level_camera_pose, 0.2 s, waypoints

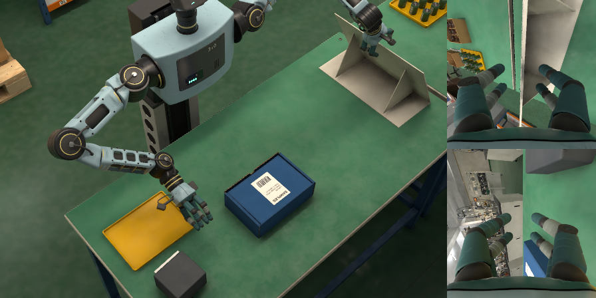R -84 1564 908, 60 40 -69, -27 92 30, 30, tips 19 -23 131, 19 23 131, -19 23 131, -19 -23 131. L 547 1453 1581, 37 87 33, -65 50 -57, 52, tips 18 34 131, 19 -34 131, -19 -34 131, -19 34 131. Base. Camera 2500, -1 80 61, 100 1 0
R479891477560540431473592530030t500500500i500500500m500500500r500500500 L637863645537587533435550443052t500500500i500500500m500500500r500500500 B500500500

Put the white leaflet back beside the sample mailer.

Rt500500501 L639868647538586533435550443052
